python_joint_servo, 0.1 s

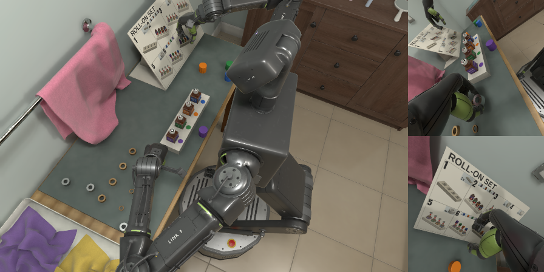R joints 58 105 -54 134 -113 69 -117, 351 -426 983, 0 1 -100, 91 -42 0, 33, tips 15 23 124, 23 71 125, 6 71 125, -10 41 66, -21 39 60. L joints 68 58 -89 135 70 -48 -9, 303 92 847, 8 0 -100, -9 100 0, 11, tips 16 -28 124, 16 -65 125, 6 -45 63, -10 -42 56, -22 -42 51. Torso joints 382. Base. Camera 95 491 1836, 7 -49 -87, -97 -25 6
right.servo_j([1.008, 1.835, -0.937, 2.334, -1.970, 1.199, -2.046])
right.gripper.move(0.033)
right.move_thumb(0.015, 0.023, 0.124)
right.move_index(0.023, 0.071, 0.125)
right.move_middle(0.006, 0.071, 0.125)
right.move_ring(-0.010, 0.041, 0.066)
right.move_little(-0.021, 0.039, 0.060)
left.servo_j([1.187, 1.017, -1.555, 2.359, 1.219, -0.841, -0.157])
left.gripper.move(0.011)
left.move_thumb(0.016, -0.028, 0.124)
left.move_index(0.016, -0.065, 0.125)
left.move_middle(0.006, -0.045, 0.063)
left.move_ring(-0.010, -0.042, 0.056)
left.move_little(-0.022, -0.042, 0.051)
torso.move(0.382)
base.move(0.000, 0.000, 0.000)

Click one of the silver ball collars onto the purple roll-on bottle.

right.move_index(0.024, 0.070, 0.125)
right.move_middle(0.006, 0.071, 0.126)
right.move_ring(-0.010, 0.041, 0.065)
right.move_little(-0.021, 0.039, 0.059)
left.servo_j([1.251, 1.005, -1.508, 2.389, 1.294, -0.900, -0.123])
left.gripper.move(0.000)
left.move_thumb(0.017, -0.045, 0.119)
left.move_index(0.017, -0.049, 0.120)
left.move_middle(0.006, -0.044, 0.063)
left.move_ring(-0.011, -0.042, 0.056)
left.move_little(-0.021, -0.042, 0.051)
